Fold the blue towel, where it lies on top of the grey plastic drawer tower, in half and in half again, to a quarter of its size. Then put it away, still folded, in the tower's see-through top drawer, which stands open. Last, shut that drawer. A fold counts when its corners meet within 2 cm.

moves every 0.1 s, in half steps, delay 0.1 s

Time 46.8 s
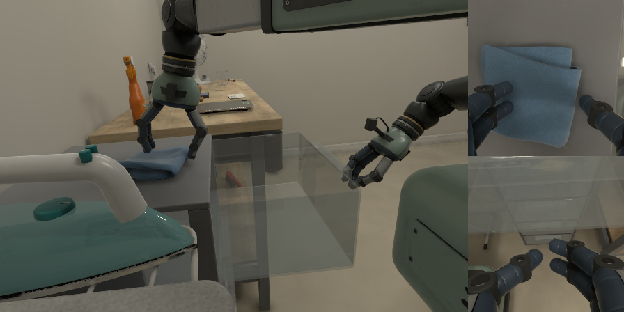C521 R563574400430571495493500600007t500488645i512511647m488511647e613522381 L463542386475597502597525492070t500544645i512457647m488457647e493483365

hold
L501502498
hold
hold
Lt500495500i500505500m500505500
L502500501
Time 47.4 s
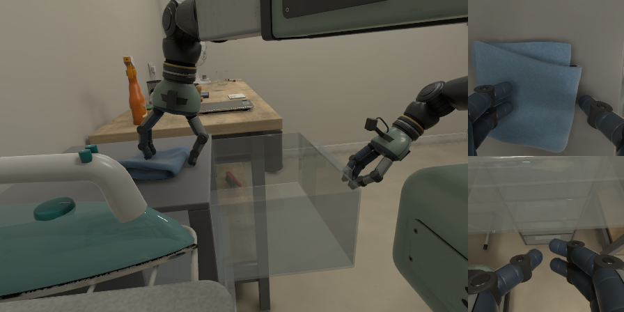C521 R563574400430571495493500600007t500488645i512511647m488511647e613522381 L463544385475597502597525492069t500544645i512457647m488457647e493485364

Lt500495500i500505500m500505500
Lt500495500i500505500m500505500
L503498499t500495500i500505500m500505500
Lt500495500i500505500m500505500
L503498499t500495500i500505500m500505500
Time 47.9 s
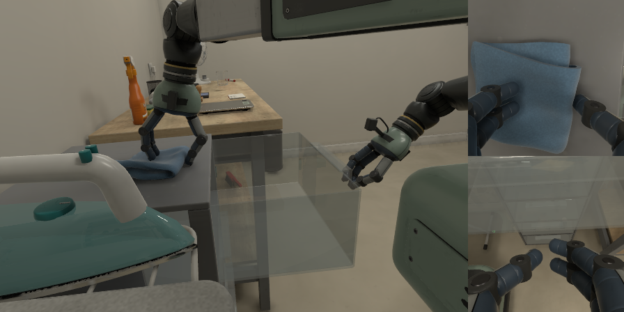C521 R563574400430571495493500600007t500488645i512511647m488511647e613522381 L464544385475597502597525492054t500536645i512465647m488465647e494485364

L504498500t500495500i500505500m500505500
Lt500495500i500505500m500505500
L507498499t500495500i500505500m500505500
L507500499t500495500i500505500m500505500
L507500499t500495500i500506500m500505500
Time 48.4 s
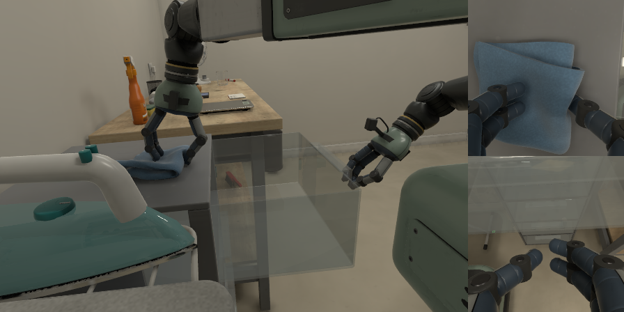C521 R563574400430571495493500600007t500488645i512511647m488511647e613522381 L464544385475597502596525492041t500529645i512471647m488471647e494485364

L507500499t500495500i500506500m500505500
L507498499t500495500i500506500m500506500
L507498499t500495500i500506500m500506500
L507498499t500495500i500506500m500506500
L507500499t500495500i500506500m500506500
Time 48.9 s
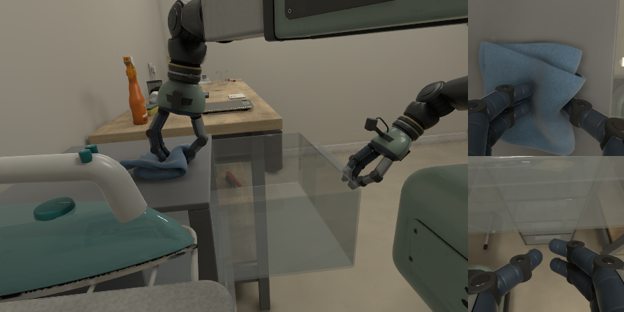C521 R563574400430571495493500600007t500488645i512511647m488511647e613522381 L466544385475597502596525492027t500522645i512478647m488478647e496485363

L507500499t500495500i500506500m500506500
L507500499t500495500i500507499m500507499
L507500499t500495500i500507499m500507499
L507500499t500494500i500507499m500507499
L507500499t500494499i500507499m500507499
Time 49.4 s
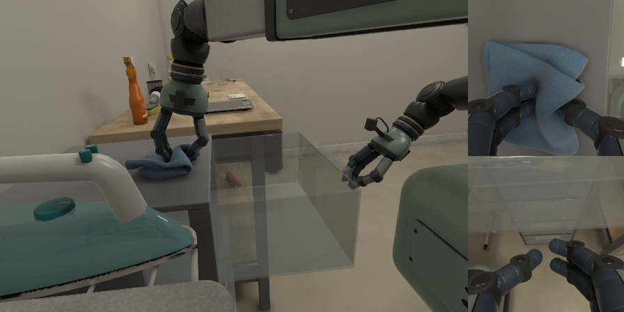C521 R563574400430571495493500600007t500488645i512511647m488511647e613522381 L467544385475597502596525492016t500517646i512484647m488483647e497485363

L507500499t500493499i500507499m500507499
L507500499t500498499i500508499m500508499
Lt500497499i500504499m500503499
L502498501t500493497i500507497m500507497
L497488501501500503500t500488496i500509496m500509496
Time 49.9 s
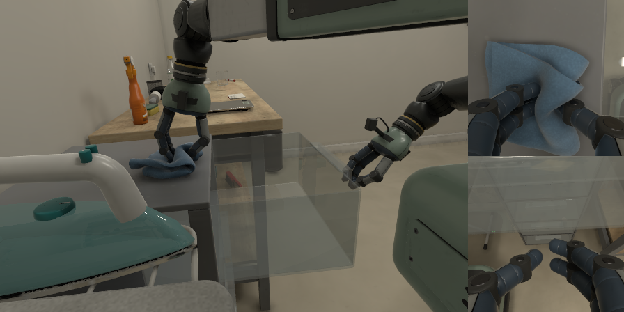C521 R563574400430571495493500600007t500488645i512511647m488511647e613522381 L468544385475597502596525492013t500516647i512486648m488485648e498485363

L493472501501500507500t500486495i500511496m500511496
L487454502502500513500
L483440502501500514500i500510496
L486436504501504514500
L498438508502508513500
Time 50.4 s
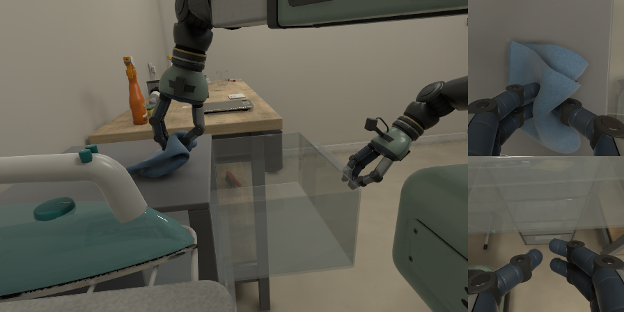C521 R563574400430571495493500600007t500488645i512511647m488511647e613522381 L466537385468595502595532492009t500513646i512487648m488487647e499481363

L519448515501518510500
L544458524500528504500
L564468533499538502500
L576474537498542499500
L580476537499544497500
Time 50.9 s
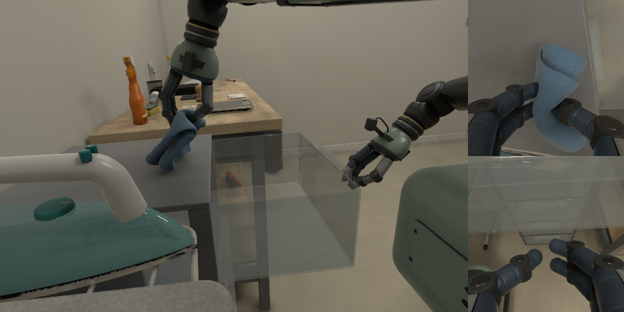C521 R563574400430571495493500600007t500488645i512511647m488511647e613522381 L472527390465593509590536476008t500512646i512487648m488487647e505473363

L580476537499544497500
L570478534499540497500
L556482526499532497500
L536488517499522497500
hold
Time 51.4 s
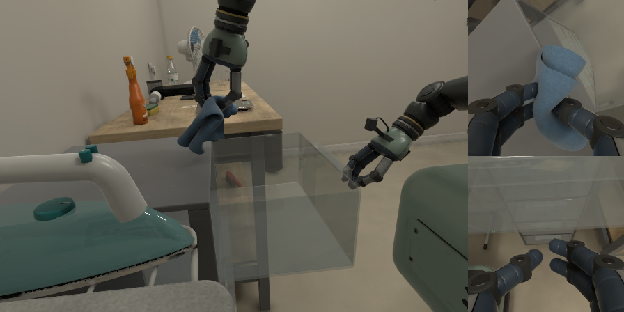C521 R563574400430571495493500600007t500488645i512511647m488511647e613522381 L487523397470594518580535451008t500512646i512487647m488487647e516470364

hold
L502498501
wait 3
L506500501502504501500t500491496i500509497m500507497
L511502506502510501500t500493497i500507497m500506497
L519506511502518501500i500507498m500505498
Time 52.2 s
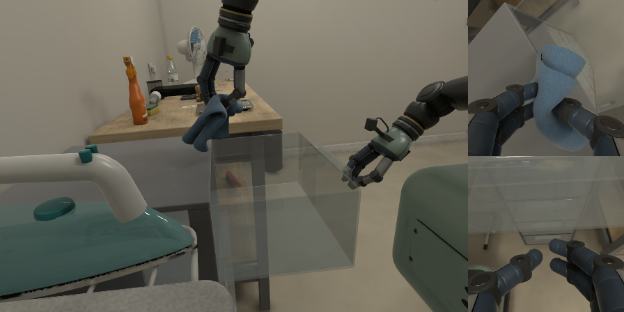C521 R563574400430571495493500600007t500488645i512511647m488511647e613522381 L489523398471594519578534448008t500512646i512487647m488488647e517469364

L526508514502526501500t500494498i500506498
L534510521504534502500m500504499
L539512524504540502500t500495498i500506498
L545514527504544502500
L545514527504546502500
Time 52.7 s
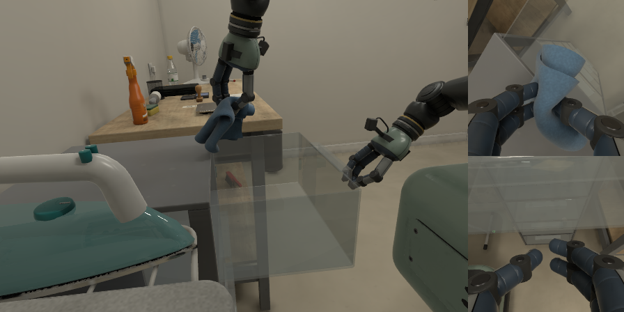C521 R563574400430571495493500600007t500488645i512511647m488511647e613522381 L495525402475593527564536433009t500513646i512486648m488487647e520471363

L545514527505546503500t500495498i500505498
L545514527505546503500
L543518526505544503500
L540524527507542504500
L532538524513536505500
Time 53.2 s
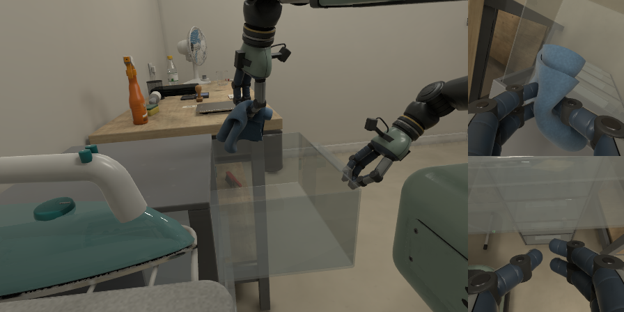C521 R563574400430571495493500600007t500488645i512511647m488511647e613522381 L505529409484592537538540416009t500513646i512487648m488487647e524475363

L524552522522532505500
L514570519528526506500
L507584517536522506500
L500592516540518506500
L499596515542516507500
